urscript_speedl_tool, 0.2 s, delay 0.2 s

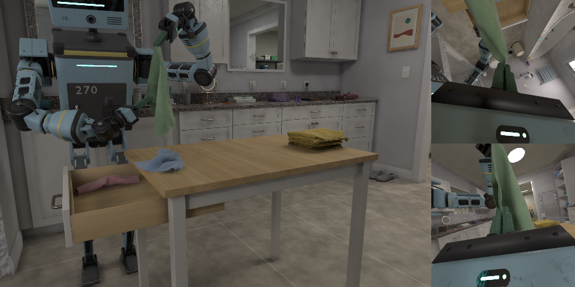R -274 34 1172, 70 -52 49, 58 0 -82, 2. L -229 -182 1198, -48 71 -52, 18 -50 -85, 3. Base. Camera 1017, 0 18 98, 100 1 0

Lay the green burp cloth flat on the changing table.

speedl(in_tool([0.094, 0.007, -0.078, -0.07, -0.59, -0.01]), a=5) # right
rq_move(255) # right
speedl(in_tool([0.025, 0.000, 0.020, 0.00, 0.00, 0.00]), a=5) # left
rq_move(242) # left
set_base([0.000, 0.000, 0.00])
